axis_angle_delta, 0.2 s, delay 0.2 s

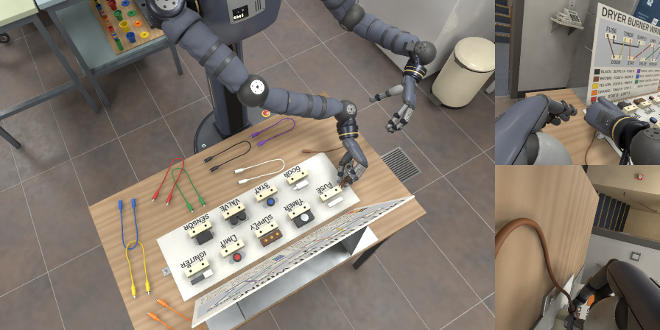R 639 40 30, 35 -78 -52, 91 42 -2, 1, tips 15 35 124, 16 58 125, 7 44 67, -10 41 59, -21 40 53. L 539 236 140, -15 -79 -59, -96 25 -9, 96, tips 15 12 123, 21 -106 124, 4 -106 125, -13 -107 122, -28 -104 102. Camera 941 -442 1131, -42 20 -89, 51 86 -4

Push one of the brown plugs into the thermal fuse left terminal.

right position: 0.0 0.0 0.2; gripper: 0.0; thumb: 0.1 1.2 -0.4; index: 0.2 -1.2 -0.4; middle: 0.0 0.0 -0.3; ring: 0.0 0.0 -0.1; little: 0.0 0.1 -0.2
left position: 0.0 0.0 0.0
